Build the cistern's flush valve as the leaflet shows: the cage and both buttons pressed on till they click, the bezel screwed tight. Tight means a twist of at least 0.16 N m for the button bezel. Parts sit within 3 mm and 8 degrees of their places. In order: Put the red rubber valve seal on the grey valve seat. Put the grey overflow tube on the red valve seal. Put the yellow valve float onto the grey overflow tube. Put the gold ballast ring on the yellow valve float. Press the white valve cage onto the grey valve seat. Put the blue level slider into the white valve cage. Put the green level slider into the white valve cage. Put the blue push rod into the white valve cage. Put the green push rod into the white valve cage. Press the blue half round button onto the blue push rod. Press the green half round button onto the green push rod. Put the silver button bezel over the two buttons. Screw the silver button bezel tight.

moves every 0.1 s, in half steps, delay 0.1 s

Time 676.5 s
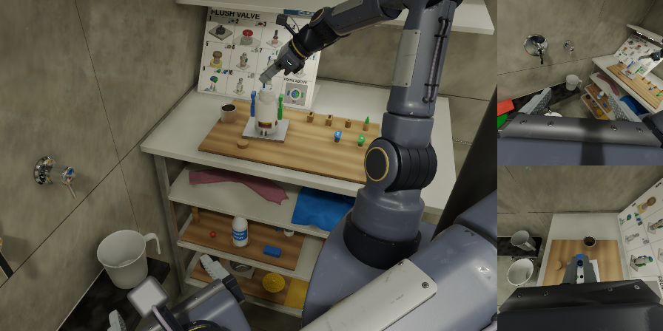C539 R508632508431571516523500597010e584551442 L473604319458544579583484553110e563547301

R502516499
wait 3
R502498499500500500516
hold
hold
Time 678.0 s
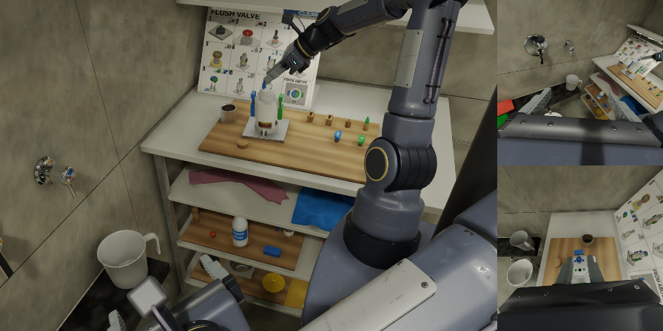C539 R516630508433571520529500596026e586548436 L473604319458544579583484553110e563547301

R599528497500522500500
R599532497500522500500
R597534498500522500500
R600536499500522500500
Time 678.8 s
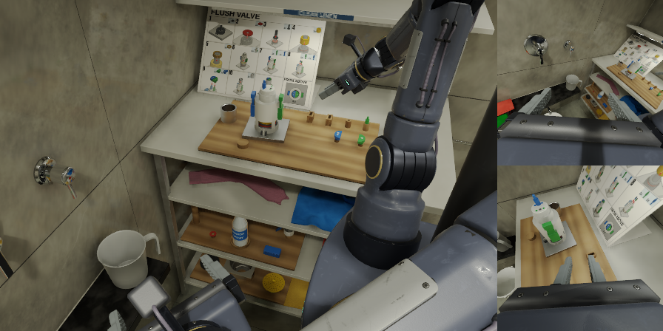C539 R559644507443571541558500581030e587546429 L473604319458544580583484553110e563547301

R596534497500520500500
R599536497500522500500
R599536497499522498500
R589536497499520498500
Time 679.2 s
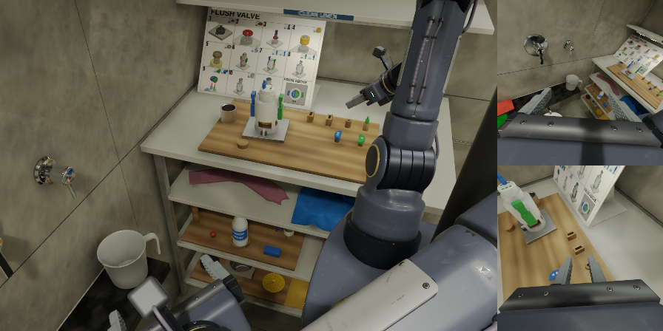C539 R580652507450571549570500571030e587548435 L473604319458544580583484553110e563547301

R569534497502516499500
R546528497502512499500
R519512498
R504502499
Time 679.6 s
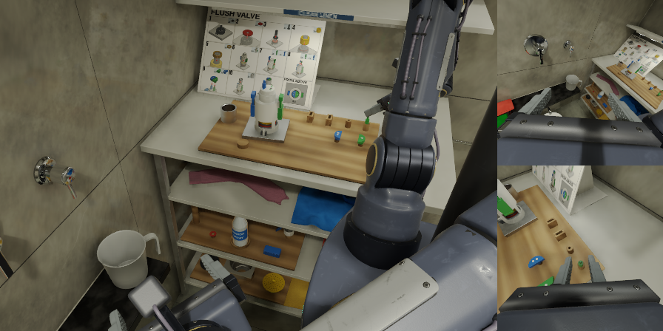C539 R590657506454571554576500565030e587551442 L473604319458544580583484553110e563547301

hold
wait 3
R497500500
hold
hold
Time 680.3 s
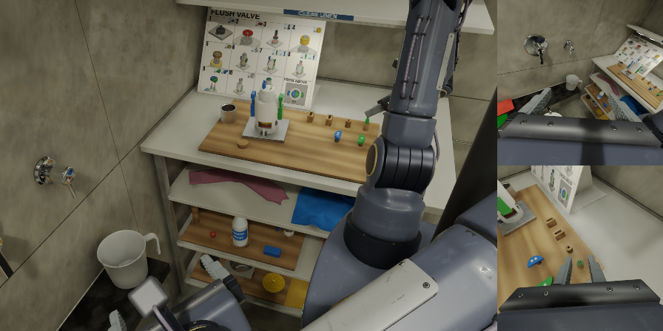C539 R590657507455571554576500565030e587551442 L473604319458544579583484553110e563547301

hold
R494514505498498501500
R489530509e509514528
R491536507
R495532504
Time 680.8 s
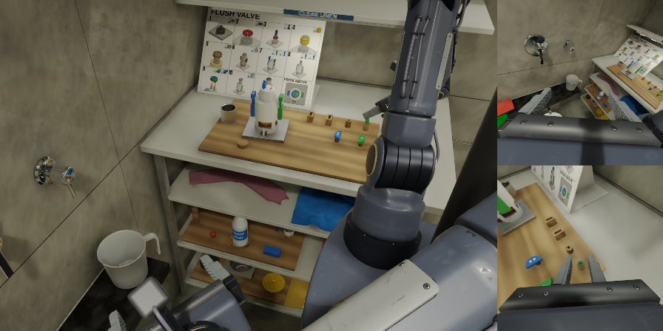C539 R589662508454571553576500565030e589554447 L473604319458544580583484553110e563547301

R496518501
hold
hold
R500500497500500500470
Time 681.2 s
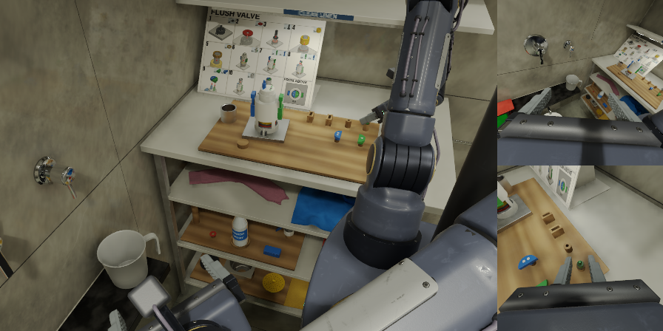C539 R588665508454571553576500565030e589555449 L473604319458544579583484553110e563547301

hold
hold
R500498500
hold
hold
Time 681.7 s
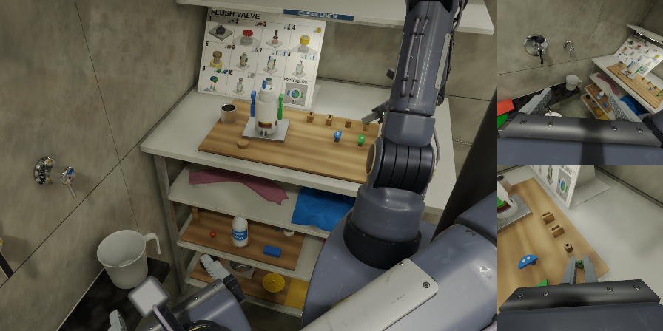C539 R588665508454571553576501565011e589555449 L473604319458544579583484553110e563547301

hold
R499488498
R499476498
R500468500
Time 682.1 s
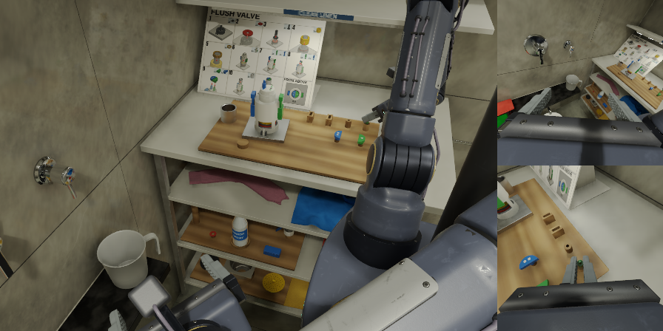C539 R588663508454571553576500565011e589554447 L473604319458544579583484553110e563547301

R497462500
R483446498501496502500
R463432498501490502500
R436430499500484500500
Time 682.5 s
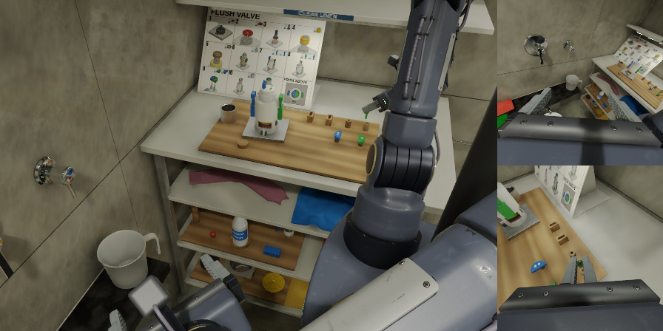C539 R584652508452571552573501568011e587549437 L473604319458544579583484553110e563547301

R413438499500480500500
R400448499500476500500
R393454499500474500500
R392458498500474500500
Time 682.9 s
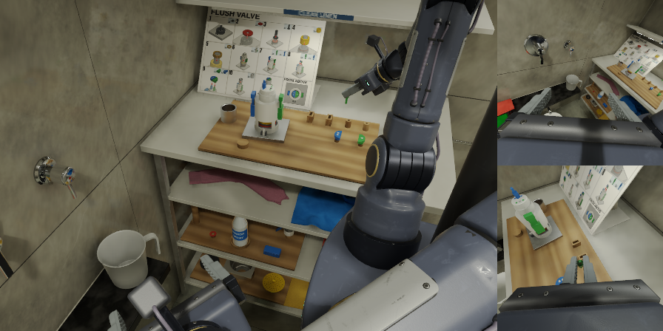C539 R564640508444571543561500579011e587546426 L473604319458544579583484553110e563547301

R389458497501474502500
R389458497501474502500
R392458498500474500500
R392458498500474500500
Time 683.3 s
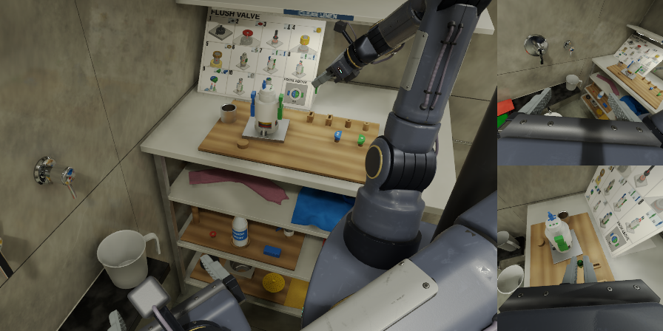C539 R540631508437571531545500590011e588546425 L473604319458544579583484553110e563547301

R395460498500474503500
R398464498500474503500
R409476497500478500500
R434496496500484500500
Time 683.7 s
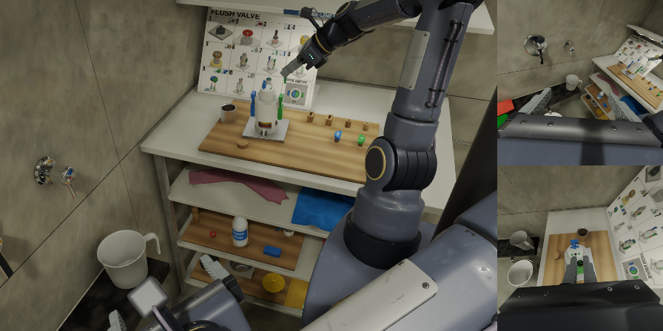C539 R519625507432571519528501596011e587547433 L473604319458544579583484553110e563547301

R458512497501490502500
R482512499
hold
hold
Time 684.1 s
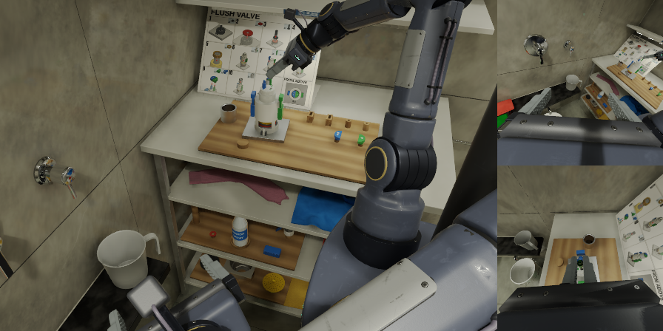C539 R513626507431570516523500597011e586549436 L473604319458544579583484553110e563547301

hold
R502500499
hold
R502502499
R503508500499500498500
R503516500
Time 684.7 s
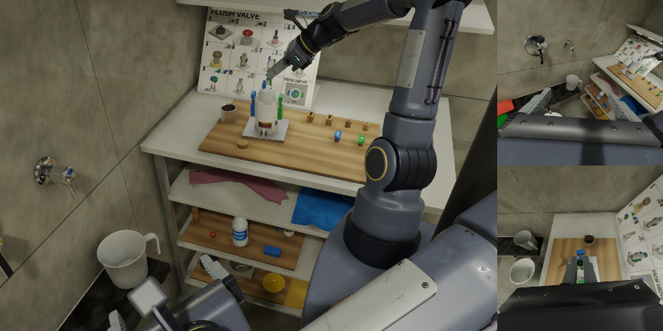C539 R513627507431571516523501597011e586549437 L473604319458544579583484553110e563547301

R503522500
R502528499502500499500
R500530497
R502522499
